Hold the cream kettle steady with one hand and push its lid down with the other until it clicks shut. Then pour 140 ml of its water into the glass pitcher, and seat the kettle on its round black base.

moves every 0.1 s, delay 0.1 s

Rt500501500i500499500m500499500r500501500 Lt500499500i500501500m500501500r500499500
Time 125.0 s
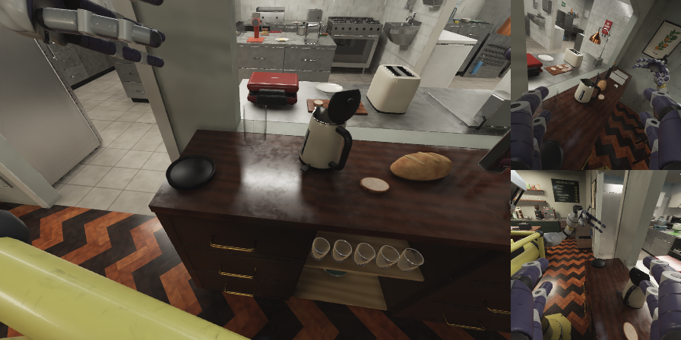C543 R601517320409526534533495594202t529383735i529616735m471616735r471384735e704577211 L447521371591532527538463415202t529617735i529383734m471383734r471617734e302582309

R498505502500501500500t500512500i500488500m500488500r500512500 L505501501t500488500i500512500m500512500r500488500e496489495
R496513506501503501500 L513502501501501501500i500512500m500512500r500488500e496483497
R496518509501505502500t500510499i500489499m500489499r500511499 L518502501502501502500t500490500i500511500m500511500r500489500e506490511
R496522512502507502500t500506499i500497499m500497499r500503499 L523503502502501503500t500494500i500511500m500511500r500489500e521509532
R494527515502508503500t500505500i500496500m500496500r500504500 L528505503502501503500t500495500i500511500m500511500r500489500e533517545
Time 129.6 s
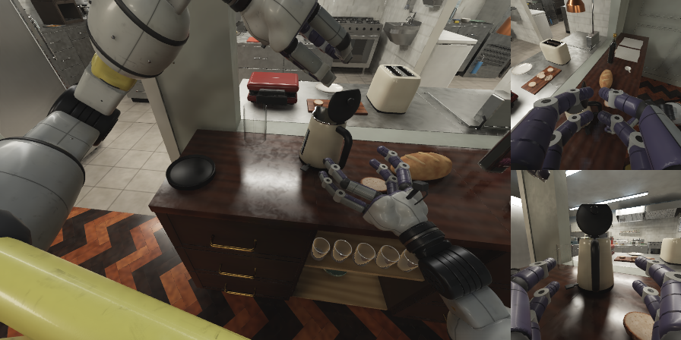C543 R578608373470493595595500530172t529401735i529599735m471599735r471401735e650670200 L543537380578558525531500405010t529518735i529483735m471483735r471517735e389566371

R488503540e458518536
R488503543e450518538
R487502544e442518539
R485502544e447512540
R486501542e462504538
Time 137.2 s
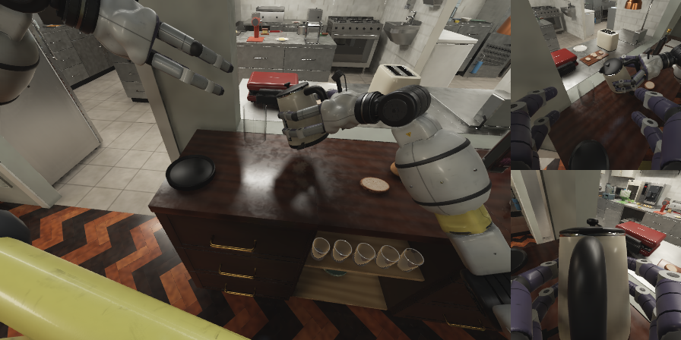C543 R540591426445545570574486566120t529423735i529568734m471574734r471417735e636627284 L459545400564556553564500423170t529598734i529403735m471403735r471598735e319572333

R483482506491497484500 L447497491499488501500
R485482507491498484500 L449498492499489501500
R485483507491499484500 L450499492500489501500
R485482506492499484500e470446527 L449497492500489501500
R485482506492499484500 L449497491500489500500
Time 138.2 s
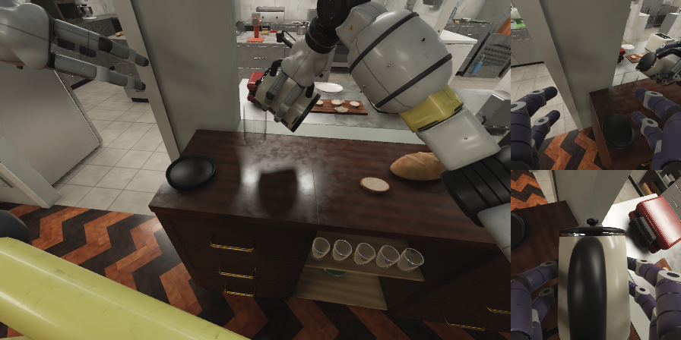C543 R525579432476585547556472578120t529423735i529568734m471574735r471417735e609571313 L401542393535555576591500459170t529598734i529403735m471403735r471598734e287552273

L450497492501488501500e496485449
L451497492500488501500e497490454
L451497492500488500500e499493458
R500496499499500498500 L457498494500490500500
L465498494500491501500
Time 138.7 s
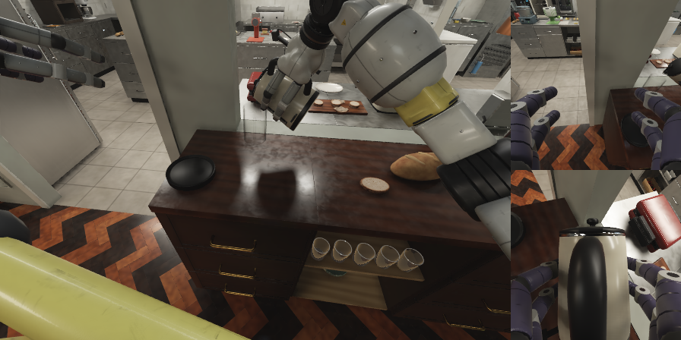C543 R524579433478585547556471578120t529423735i529568734m471574735r471417735e605567313 L373541390518554582598499479170t529598734i529403735m471403735r471598734e284546245

L481499496
L495500499
R500497499498500498500
hold
hold
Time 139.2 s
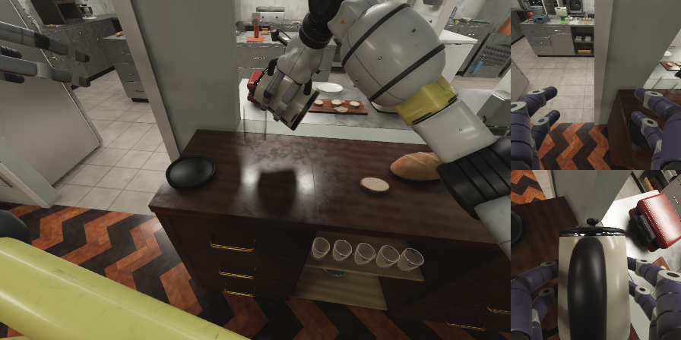C543 R524579433479586547555471578120t529423735i529568734m471574735r471417735e605566313 L365541389513555583599500485170t529598734i529403735m471403735r471598734e285544237

hold
hold
R501496499 L500499499
L501499499
L501499499
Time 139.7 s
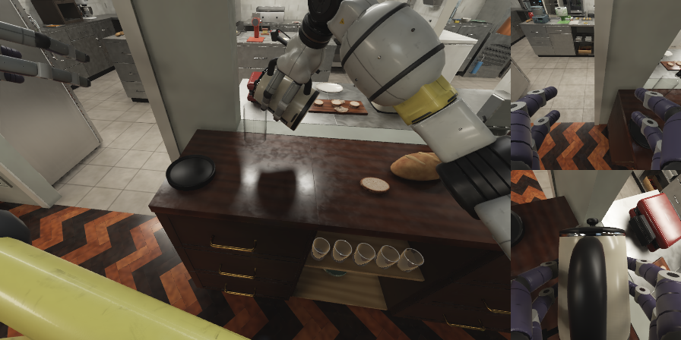C543 R524579433480586547555471578120t529423735i529568734m471574735r471417735e604566314 L366541388513555583599500485170t529598734i529403735m471403735r471598734e285544238

hold
hold
hold
hold
hold
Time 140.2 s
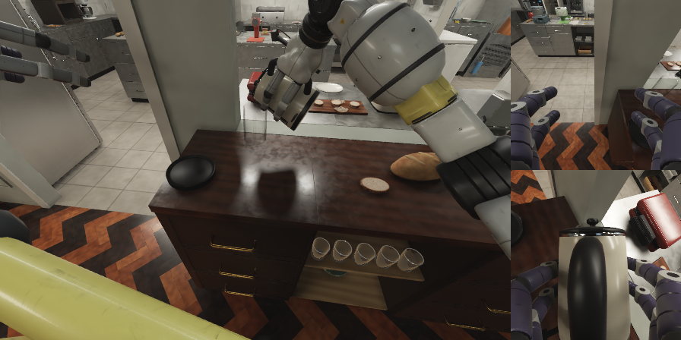C543 R524579433479586547555471578120t529423735i529568734m471574735r471417735e604566314 L366541388513555583599500485170t529598734i529403735m471403735r471598734e285544238

hold
hold
hold
hold
hold
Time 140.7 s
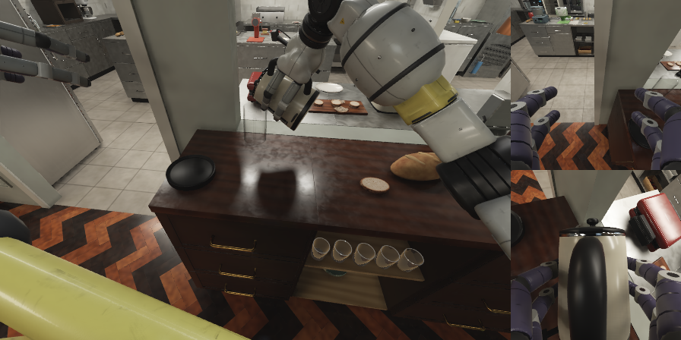C543 R524579433479586547555471578120t529423735i529568734m471574735r471417735e604566314 L366541388513555583599500485170t529598734i529403735m471403735r471598734e285544238

hold
hold
hold
hold
hold
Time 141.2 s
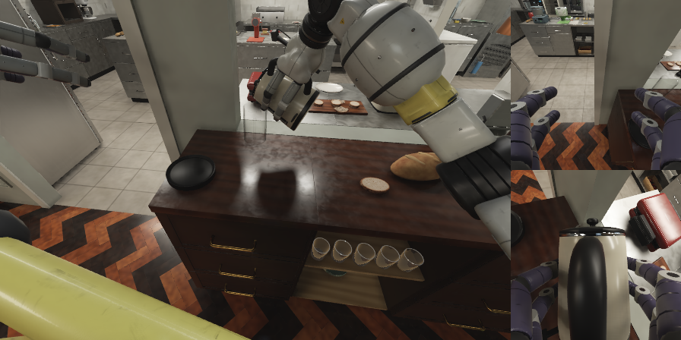C543 R524579433479586547555471578120t529423735i529568734m471574735r471417735e604566314 L366541388513555583599500485170t529598734i529403735m471403735r471598734e285544238

hold
hold
hold
hold
hold
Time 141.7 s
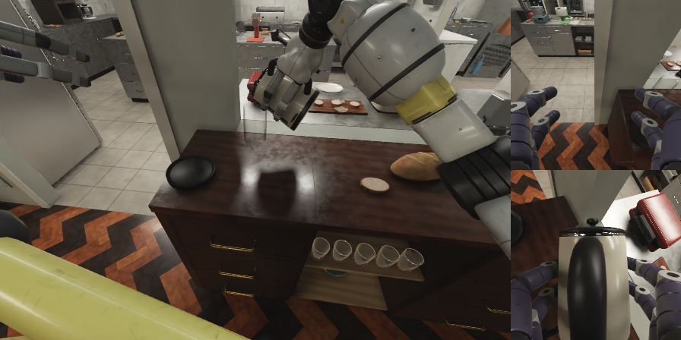C543 R524579433479586547555471578120t529423735i529568734m471574735r471417735e604566314 L366541388513555583599500485170t529598734i529403735m471403735r471598734e285544238

hold
hold
R499495499497500497500
R498494499497500495500
R497493499497500494500
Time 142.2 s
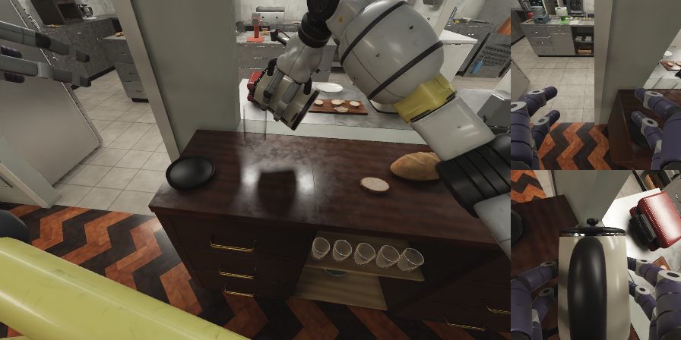C543 R524579433481587545555471579120t529423735i529568734m471574735r471417735e603565314 L366540388512555583599500485170t529598734i529403735m471403735r471598734e284544238

R498493499497500494500
R498493500497500495500
R498492499497500495500
R499493499
hold
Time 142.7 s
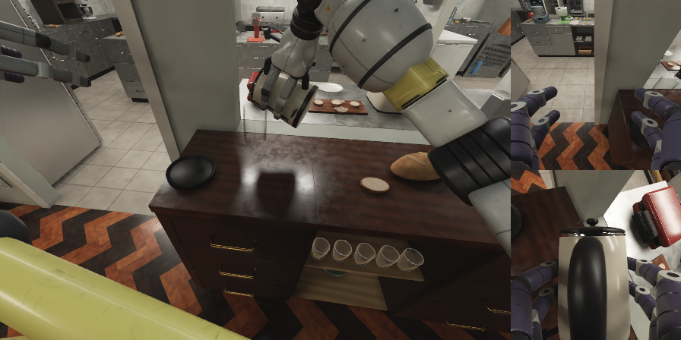C543 R523577433487590541552471580120t529423735i529568734m471574735r471417735e596558315 L366541388512555583599500485170t529598734i529403735m471403735r471598734e285544238

hold
hold
hold
hold
hold
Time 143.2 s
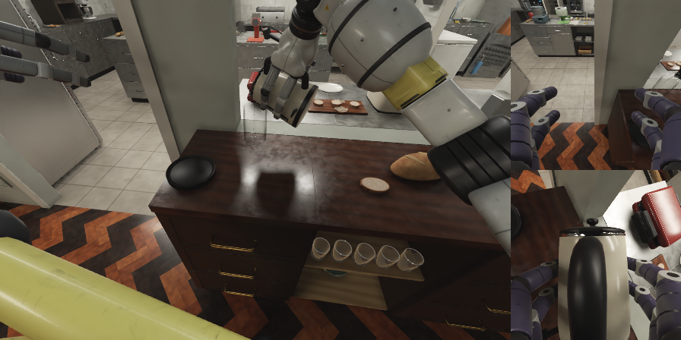C543 R523577433488590542552470580120t529423735i529568734m471574735r471417735e596557315 L366541389513555583599500485170t529598734i529403735m471403735r471598734e285544238

hold
hold
R499495499498500498500
R499494499498500497500
R498493499498500496500
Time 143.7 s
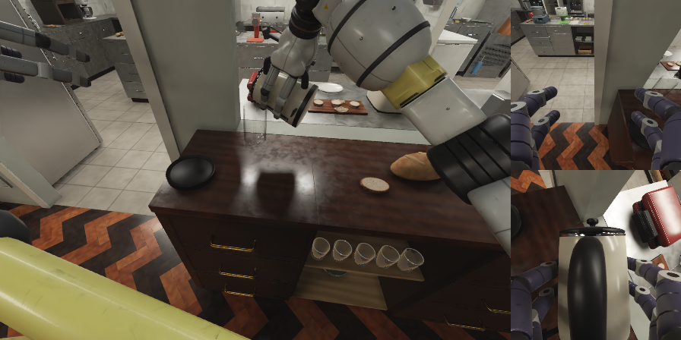C543 R523577433488590541552470580120t529423735i529568734m471574735r471417735e595557315 L366540388512555583599500485170t529598734i529403735m471403735r471598734e284544238

R499493499
R500494499498500497500
hold
hold
R500495498500501499500
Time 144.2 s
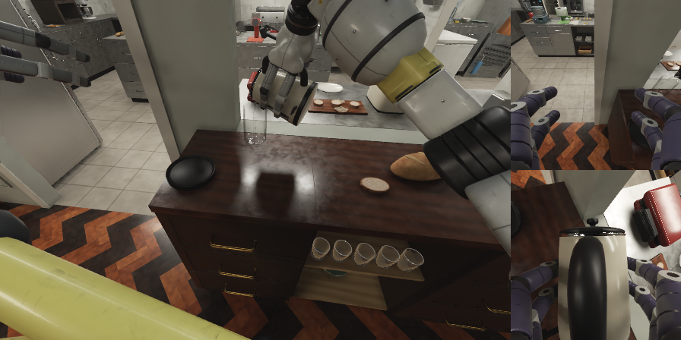C543 R523576434491591540551470581120t529423735i529568734m471574735r471417735e592553315 L366541388512555583599500485170t529598734i529403735m471403735r471598734e285544238

hold
R500496498499500499500
hold
hold
hold
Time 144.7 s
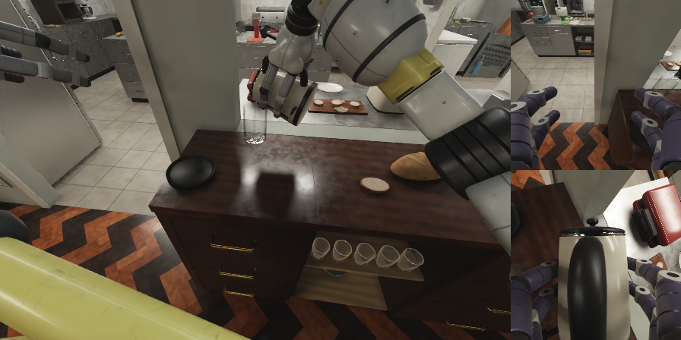C543 R523576433491591540552470580120t529423735i529568734m471574735r471417735e592554315 L366541388513555583599500485170t529598734i529403735m471403735r471598734e285544238

hold
hold
hold
R500495499
R499495499498500498500
